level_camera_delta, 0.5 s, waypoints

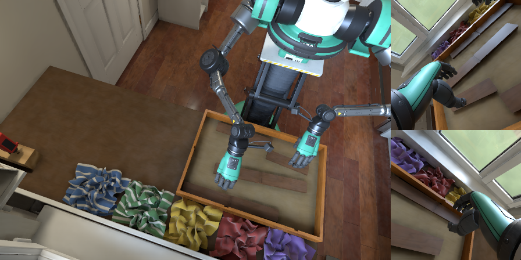R 193 882 267, 0 100 0, -28 0 -96, 40, tips 15 19 124, 21 74 125, 4 74 125, -12 75 122, -28 77 109. L 487 912 386, 0 100 0, 38 0 93, 71, tips 15 -4 124, 21 -90 126, 4 -90 125, -12 -91 122, -27 -92 108. Base. Camera 1764, 6 88 47, 100 -7 0

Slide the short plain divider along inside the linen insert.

R500500500500500500501t500500500m500500500r500500500l500500500 L518605507500501500501t500500500m500500500r500500500l500500500 B500500500
